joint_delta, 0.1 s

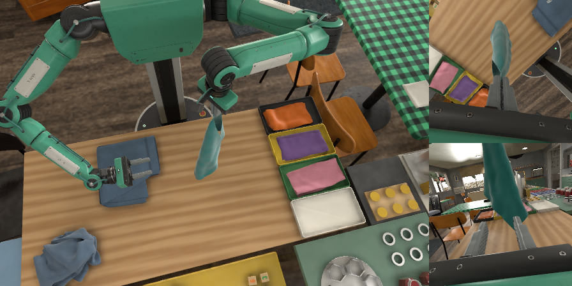R joints 47 55 -84 92 1 56 -130, 504 -152 205, 1 100 9, 100 -1 0, 42. L joints 109 34 -83 107 -70 101 16, 506 111 526, 0 -1 -100, -87 -50 0, 2. Torso joints 780. Base. Camera 933 -31 1293, -39 13 -91, 25 97 3

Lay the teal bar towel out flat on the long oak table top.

L500500500500500500500501 B500500500
